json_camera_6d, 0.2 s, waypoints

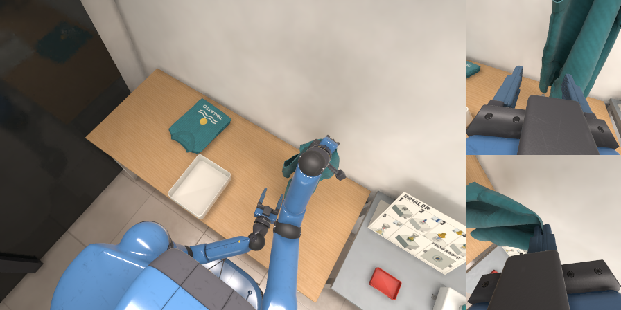R 346 -37 967, 53 -27 80, 42 -74 -53, 3. L 181 176 1227, 38 -81 44, 92 34 -18, 66. Base. Camera 2388, 0 -42 -91
{"right": {"position": [0.346, -0.037, 0.967], "rotation": [-0.739, -0.613, 0.279, 0.415, -0.741, -0.528], "gripper": 0.003}, "left": {"position": [0.181, 0.176, 1.227], "rotation": [0.008, -0.477, -0.879, 0.923, 0.341, -0.177], "gripper": 0.066}, "base": [0.000, 0.000, 0.000]}

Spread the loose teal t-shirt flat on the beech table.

{"right": {"position": [0.346, -0.037, 0.966], "rotation": [-0.739, -0.613, 0.278, 0.415, -0.741, -0.528], "gripper": 0.000}, "left": {"position": [0.182, 0.177, 1.228], "rotation": [0.014, -0.475, -0.880, 0.924, 0.343, -0.170], "gripper": 0.066}, "base": [0.000, 0.000, 0.000]}
